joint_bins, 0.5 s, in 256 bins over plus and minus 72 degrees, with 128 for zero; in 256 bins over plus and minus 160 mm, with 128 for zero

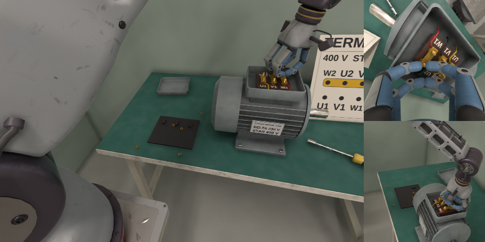R joints 36 47 78 9 63 -170, 799 -342 225, -2 19 -98, -64 75 16, 5, tips 18 -11 130, 18 10 130, -18 6 130, -18 -6 129. Torso joints 455. Base. Camera 225 -214 535, 70 23 -68, 25 -96 -7

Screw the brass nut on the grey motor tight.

129 127 130 130 125 145 0 128 128 128 128 128 128 128 128 128 128 128 128 128 128 128 128
